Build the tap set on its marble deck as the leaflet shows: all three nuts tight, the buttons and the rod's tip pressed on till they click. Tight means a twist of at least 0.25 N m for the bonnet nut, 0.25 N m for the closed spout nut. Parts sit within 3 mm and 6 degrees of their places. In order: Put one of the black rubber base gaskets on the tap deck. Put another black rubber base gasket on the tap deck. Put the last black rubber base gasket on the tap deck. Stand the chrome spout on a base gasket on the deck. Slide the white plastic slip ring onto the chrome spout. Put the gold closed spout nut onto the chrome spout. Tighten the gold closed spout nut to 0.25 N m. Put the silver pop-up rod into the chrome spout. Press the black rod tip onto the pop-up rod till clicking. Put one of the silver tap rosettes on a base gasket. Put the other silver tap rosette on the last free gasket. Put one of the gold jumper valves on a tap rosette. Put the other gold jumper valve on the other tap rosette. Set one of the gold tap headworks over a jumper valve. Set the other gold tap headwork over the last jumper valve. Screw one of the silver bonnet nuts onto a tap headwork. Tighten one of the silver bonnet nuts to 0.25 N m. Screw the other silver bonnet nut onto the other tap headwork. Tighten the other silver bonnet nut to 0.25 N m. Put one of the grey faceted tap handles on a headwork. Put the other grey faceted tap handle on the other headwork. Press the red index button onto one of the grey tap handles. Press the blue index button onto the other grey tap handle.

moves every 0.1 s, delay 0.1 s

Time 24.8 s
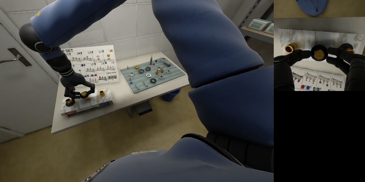C550 R416619346502600503406503467044t500465660i515531660m485532660e510489370

R500505499
R500505499t500505497i500497500
R500505499
R499505499
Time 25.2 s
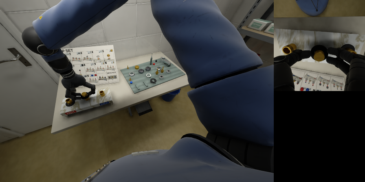C550 R416622346502600503406503467044t500465660i515531660m485532660e509490370

R499505499
R500505499
R500505499
R500505499
